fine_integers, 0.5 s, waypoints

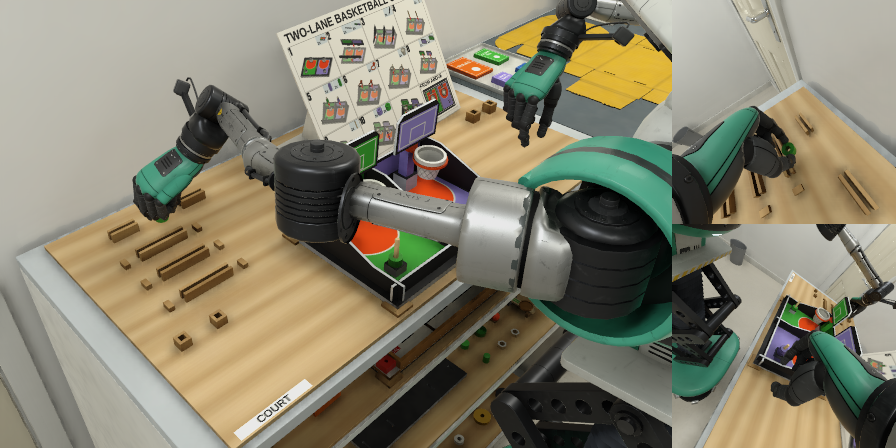R 345 -215 145, -11 1 -99, 7 100 0, 18, tips 15 24 124, 15 70 125, 6 44 74, -10 40 66, -22 39 60. L 709 326 67, 25 -3 -97, -14 -99 -1, 9, tips 15 -30 125, 16 -64 126, 7 -43 71, -10 -41 63, -21 -39 57. Base. Camera -109 700 707, 57 -54 -62, -69 -72 0
34518,-21469,14550,-1000,-30338,-68,1829,1498,2351,12426,1513,6967,12545,617,4391,7420,-958,3992,6616,-2161,3917,5987,70898,32576,6704,31007,-2218,3980,895,1481,-2969,12477,1553,-6404,12560,657,-4323,7087,-962,-4073,6295,-2099,-3938,5692,0,0,0

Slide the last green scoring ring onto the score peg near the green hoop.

34494,-21436,14554,-1002,-30345,-54,1841,1487,2375,12421,1501,6938,12544,607,4386,7378,-960,3984,6613,-2153,3918,5997,67370,32165,7996,29791,-6960,3815,494,1580,-3366,12378,1556,-6115,12493,637,-4330,7282,-963,-4073,6443,-2107,-3967,5789,3,12,0
